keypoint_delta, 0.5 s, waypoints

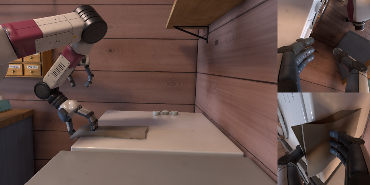R -194 257 861, 72 69 -5, 69 -72 -4, 45, tips 0 -41 145, 23 22 147, 0 21 147, -23 22 147. L -285 91 1084, 0 100 0, -93 0 -36, 44, tips 0 32 145, 23 -30 146, 0 -30 146, -23 -31 146. Camera 262, 0 12 99, 100 -2 0

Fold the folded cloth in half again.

R497498500514486498485517500t500505499i500492498m500494498r500494499 L500500500496500499505500502t500501500i500500500m500500500r500500500
